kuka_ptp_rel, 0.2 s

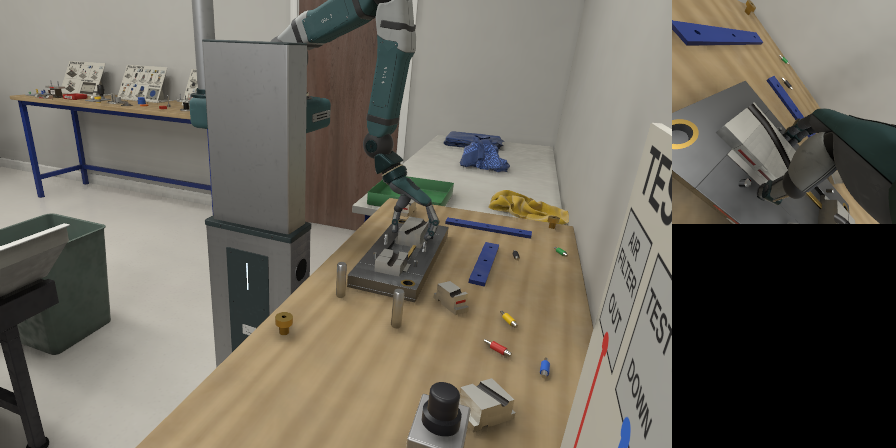R joints 100 55 132 -44 -15, -1 -400 50, -16 1 -99, 4 -100 -2, 69, tips 15 4 125, 21 88 126, 4 88 126. Torso joints 850. Base. Camera -1091 -655 490, 86 37 -36, 41 -91 4

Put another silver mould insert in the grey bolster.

PTP_REL {A1 0.01, A2 -2.25, A3 1.26, A4 0.98, A5 -0.01}
GRIP(67.5)
SET_thumb({thumb_x -0.1, thumb_y 0.1, thumb_z 0.0})
